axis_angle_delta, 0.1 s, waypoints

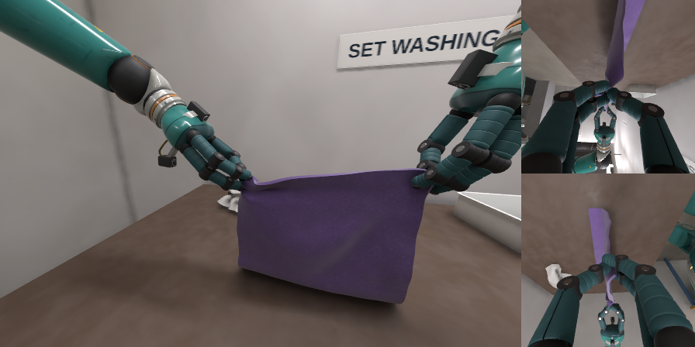R 455 -128 225, -1 38 -93, -100 -2 0, 0, tips 0 -3 144, 12 0 145, -12 6 147. L 451 124 210, 1 -76 -65, 100 2 -1, 0, tips 0 7 144, 12 -6 145, -12 -4 145. Base. Head 15 15. Camera 198 24 289, 93 25 -26, 26 -97 0

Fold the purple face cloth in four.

right position: -1.7 -0.1 -1.6; thumb: 0.0 2.1 -1.3; index: 0.0 -1.4 -0.8; middle: 0.0 -1.9 -1.0
left position: -1.8 0.0 -1.5; rotation: 0.40 0.12 -0.91 0.1; thumb: 0.0 -1.2 -0.6; index: 0.0 0.9 -0.4; middle: 0.0 0.7 -0.3
base: 0.0 0.0 0.0
head: -0.4 0.0
